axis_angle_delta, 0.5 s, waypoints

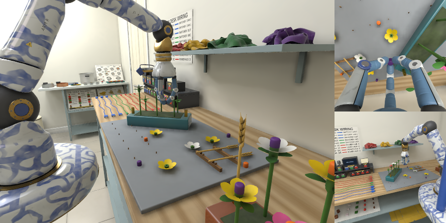R 506 134 156, 0 0 -100, 68 74 0, 9, tips 0 -12 146, 11 6 146, -10 6 146. Base. Camera 222 -549 323, 38 88 -28, 92 -40 -3

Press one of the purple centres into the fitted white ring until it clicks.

position: -5.8 10.3 9.0; rotation: -0.01 0.03 -1.00 7.9; gripper: 0.0; thumb: 0.0 0.7 -0.3; index: -0.9 -0.5 -0.5; middle: 1.0 -0.5 -0.5
base: 0.0 0.0 0.0
